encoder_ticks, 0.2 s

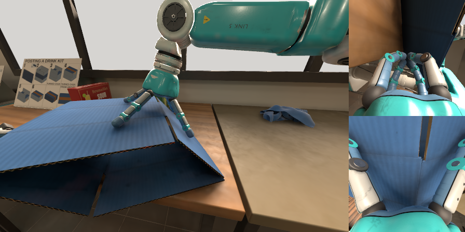R joints 80 20 -66 83 -94 79 17, 436 57 99, -7 30 -95, -51 -83 -22, 126, tips 0 -104 101, 104 0 100, 0 104 100, -104 0 100. L joints -1 67 -17 102 -36 56 -52, 368 310 57, 24 -94 -26, 73 0 68, 8, tips 0 11 123, 11 0 123, 0 -11 123, -11 0 123. Torso joints 409. Base. Head 0 24. Camera 169 0 235, 91 0 -41, 0 -100 0
2956,2274,1302,2996,983,2946,2236,126,0,-104,101,104,0,100,0,104,100,-104,0,100,2034,2813,1853,3203,1637,2689,1454,8,0,11,123,11,0,123,0,-11,123,-11,0,123,409,0,0,2048,2049,2322

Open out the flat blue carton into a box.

2943,2295,1315,3013,993,2939,2226,126,0,-105,99,105,0,99,0,106,98,-106,0,98,2077,2778,1803,3210,1597,2645,1477,9,0,11,124,11,0,124,0,-10,123,-11,0,123,409,0,0,2048,2049,2323
